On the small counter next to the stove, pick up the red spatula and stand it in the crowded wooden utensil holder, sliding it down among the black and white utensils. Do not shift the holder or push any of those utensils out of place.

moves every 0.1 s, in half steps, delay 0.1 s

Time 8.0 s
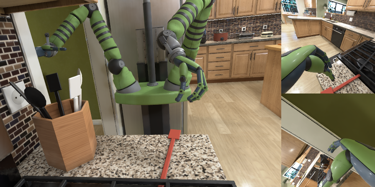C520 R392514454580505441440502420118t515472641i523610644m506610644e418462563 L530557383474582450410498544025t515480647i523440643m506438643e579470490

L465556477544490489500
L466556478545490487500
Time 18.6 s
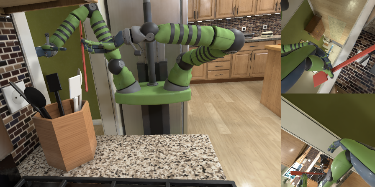C520 R392514454580505441441502420118t515472641i523610644m506610644e418462563 L446507419417478449555454430010t515471647i523446643m507446643e597522451

L475486469514478530500
L485490472510482525500
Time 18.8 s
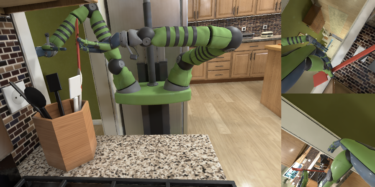C520 R392514454580505441441502420118t515472641i523610644m506610644e418462563 L443506416423472442564464433010t515471647i523446643m507446643e594519451

L491492478509486518500
L497496485503492511500
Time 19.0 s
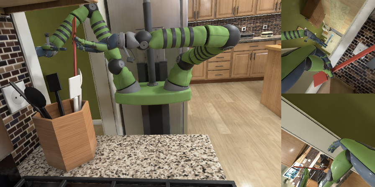C520 R392514454580505441441502420118t515472641i523610644m506610644e418462563 L441505412431468435572473436010t515471647i523446643m507446643e592517451

hold
hold
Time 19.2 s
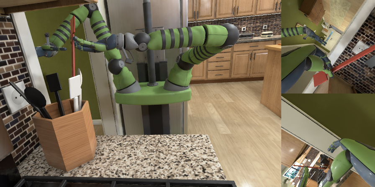C520 R392514454580505441441502420118t515472641i523610644m506610644e418462563 L441504411433467433574476437010t515471647i523446643m507446643e591516451

hold
Li499507497m499505498
hold
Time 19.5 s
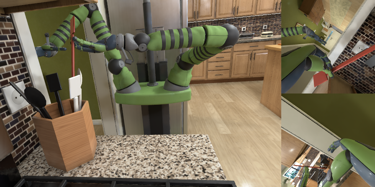C520 R392514454580505441441502420118t515472641i523610644m506610644e418462563 L441505410433467433574476437010t515471647i523446643m507446643e590516451

hold
L500500491500498500500
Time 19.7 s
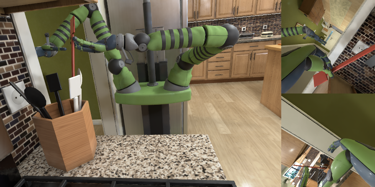C520 R392514454580505441441502420118t515472641i523610644m506610644e418462563 L441505411433467433574476437010t515471647i523446643m506446644e590516451

L497502476502498501500
L494510454504496500500
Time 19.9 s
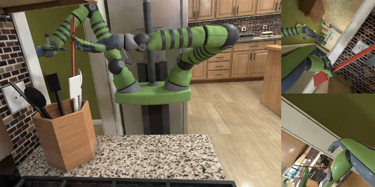C520 R392514454580505441441502420118t515472641i523610644m506610644e418462563 L441505410433467433574476438010t515471647i523446643m506446644e590516451

L492518442508496502500
L491532439512496502500
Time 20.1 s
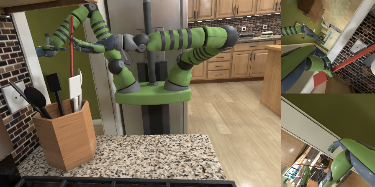C520 R392514454580505441441502420118t515472641i523610644m506610644e418462563 L440505407434467432575477438010t515471647i523446643m506446644e589518450

L493542444515496501500
L495554453518496500500
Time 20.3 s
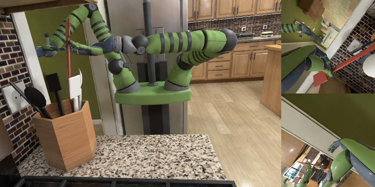C520 R392514454580505441441502420118t515472641i523610644m506610644e418462563 L439508401435469431576479438010t515471647i523446643m506446644e587522448

L497562462521496499500
L498568470519496498500
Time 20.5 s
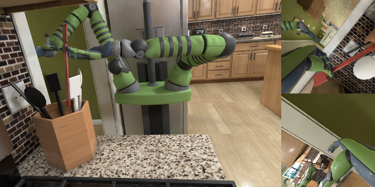C520 R392514454580505441441502420118t515472641i523610644m506610644e418462563 L438512396436473428577482438010t515471647i523446643m506446644e586526446

L497570476517496498500
L495574479513498497500
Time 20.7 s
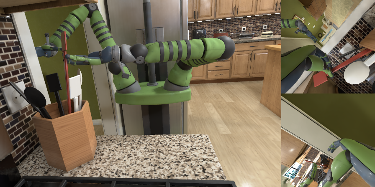C520 R392514454580505441441502420118t515472641i523610644m506610644e418462563 L438518393436478426577486438010t515471647i523446643m506446644e585528445

L495574484511500497500
L499576484510506498500
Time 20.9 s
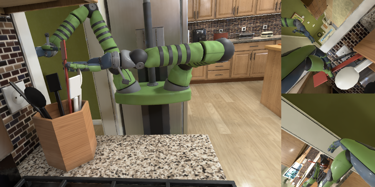C520 R392514454580505441441502420118t515472641i523610644m506610644e418462563 L437525391437481425578488438010t515471647i523446643m506446644e584531444

L503574486509510500500
L503568486508516502500
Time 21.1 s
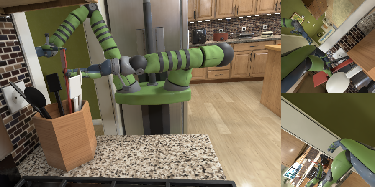C520 R392514454580505441441502420118t515472641i523610644m506610644e418462563 L437530390437484425577488438010t515471647i523446643m506446644e583536443

L502556488506520501500e487646491
L503542490504520500500
